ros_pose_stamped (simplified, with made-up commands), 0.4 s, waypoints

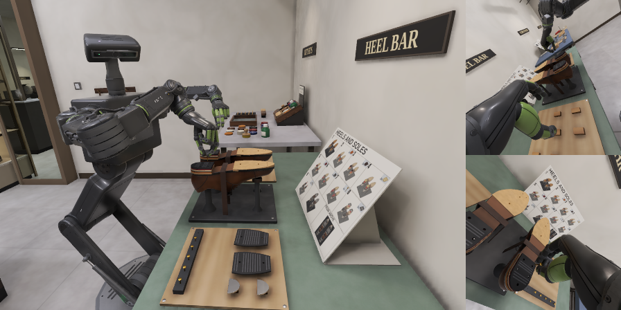R 430 -94 1033, 5 -21 -98, 97 23 0, 2, tips 15 38 124, 23 55 125, 7 55 125, -10 40 64, -21 39 58. L 315 318 1031, 19 -28 -94, -51 79 -34, 67, tips 15 -6 124, 24 -88 126, 7 -87 126, -10 -41 66, -22 -39 59. Base. Camera 771 -802 1285, -31 89 -32, 95 32 -4
right_pose: {position: {x: 0.4305, y: -0.0942, z: 1.0332}, orientation: {x: 0.618, y: 0.779, z: -0.067, w: 0.085}}
right_gripper: {position: 0.0020}
right_thumb: {thumb_x: 0.0151, thumb_y: 0.0380, thumb_z: 0.1243}
right_index: {index_x: 0.0233, index_y: 0.0552, index_z: 0.1253}
right_middle: {middle_x: 0.0066, middle_y: 0.0549, middle_z: 0.1252}
right_ring: {ring_x: -0.0102, ring_y: 0.0400, ring_z: 0.0638}
right_little: {little_x: -0.0215, little_y: 0.0394, little_z: 0.0579}
left_pose: {position: {x: 0.3147, y: 0.3180, z: 1.0309}, orientation: {x: -0.281, y: 0.944, z: -0.166, w: 0.049}}
left_gripper: {position: 0.0665}
left_thumb: {thumb_x: 0.0151, thumb_y: -0.0060, thumb_z: 0.1243}
left_index: {index_x: 0.0237, index_y: -0.0876, index_z: 0.1257}
left_middle: {middle_x: 0.0069, middle_y: -0.0874, middle_z: 0.1257}
left_ring: {ring_x: -0.0097, ring_y: -0.0407, ring_z: 0.0658}
left_little: {little_x: -0.0217, little_y: -0.0394, little_z: 0.0591}
base: {forward: 0.0000, left: 0.0000, turn_left: 0.000}

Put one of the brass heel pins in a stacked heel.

right_pose: {position: {x: 0.4268, y: -0.0684, z: 1.0233}, orientation: {x: 0.618, y: 0.779, z: -0.065, w: 0.085}}
right_gripper: {position: 0.0000}
right_thumb: {thumb_x: 0.0151, thumb_y: 0.0389, thumb_z: 0.1244}
right_index: {index_x: 0.0237, index_y: 0.0541, index_z: 0.1255}
right_middle: {middle_x: 0.0065, middle_y: 0.0541, middle_z: 0.1254}
right_ring: {ring_x: -0.0104, ring_y: 0.0404, ring_z: 0.0649}
right_little: {little_x: -0.0211, little_y: 0.0394, little_z: 0.0583}
left_pose: {position: {x: 0.3143, y: 0.3171, z: 1.0318}, orientation: {x: -0.276, y: 0.946, z: -0.161, w: 0.048}}
left_thumb: {thumb_x: 0.0152, thumb_y: -0.0065, thumb_z: 0.1243}
left_index: {index_x: 0.0237, index_y: -0.0878, index_z: 0.1257}
left_middle: {middle_x: 0.0068, middle_y: -0.0876, middle_z: 0.1257}
left_ring: {ring_x: -0.0097, ring_y: -0.0408, ring_z: 0.0656}
left_little: {little_x: -0.0214, little_y: -0.0395, little_z: 0.0585}
base: {forward: -0.0001, left: 0.0001, turn_left: 0.000}
